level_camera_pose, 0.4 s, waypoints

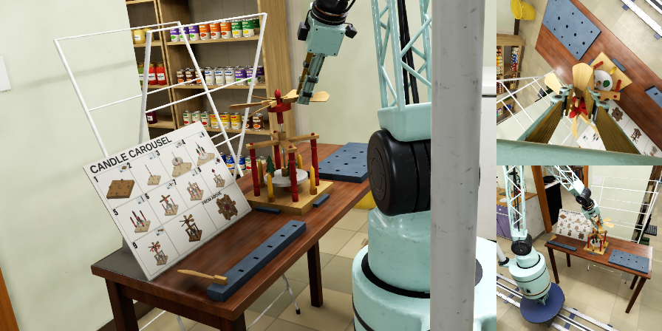R 130 260 1398, -26 85 46, -6 46 -89, 29. Base. Camera 579, -3 31 95, 99 11 0
R533565600474585546494546411029 B500500500

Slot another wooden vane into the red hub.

R532565600474585546494546411043
